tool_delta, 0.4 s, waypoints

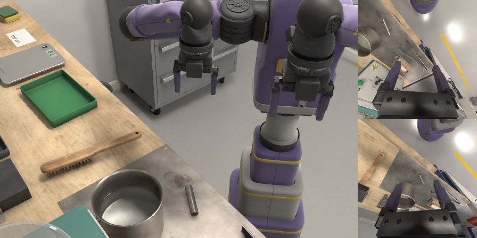R 31 516 698, 0 100 0, 99 0 -13, 68. L 198 435 518, 0 100 0, 99 0 -13, 68. Camera 748, -1 66 75, 100 1 0

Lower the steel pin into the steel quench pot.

R501500503500500500500 L500500503500500500500
